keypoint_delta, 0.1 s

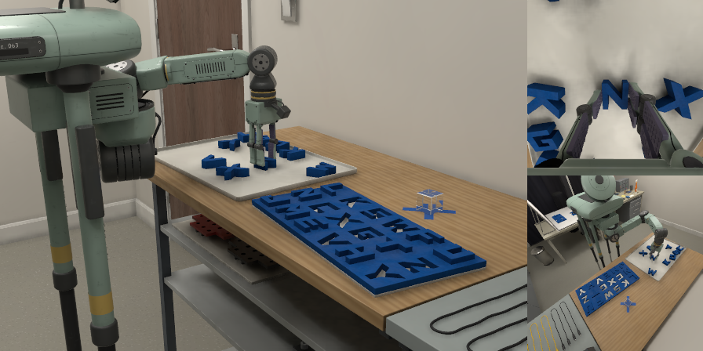R -7 481 1695, 0 100 0, -72 0 -69, 40. Base. Camera 517, -1 30 95, 100 2 0

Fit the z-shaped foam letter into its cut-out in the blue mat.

R500499500497500497503500503
